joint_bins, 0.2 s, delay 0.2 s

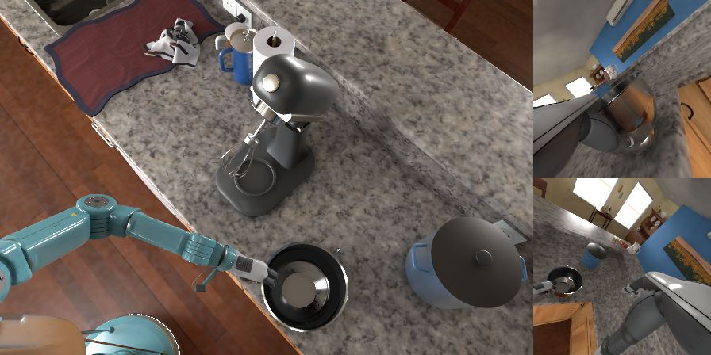R joints 147 -12 -81 36 -84 107 -130, 406 51 1566, 0 0 -100, 100 0 0, 96, tips 15 -12 123, 21 106 124, 4 106 125. L joints 23 42 -24 94 34 -36 18, 577 300 1009, 39 -14 -91, -90 13 -41, 6, tips 15 -38 125, 21 -64 126, 4 -54 126. Torso joints 439. Camera 547 175 2040, 2 39 -92, 100 2 4

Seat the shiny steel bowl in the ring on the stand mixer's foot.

128 129 128 130 128 128 129 255 128 128 128 128 128 128 128 128 128 130 130 129 131 129 124 129 0 130 114 120 128 136 124 128 133 125 128
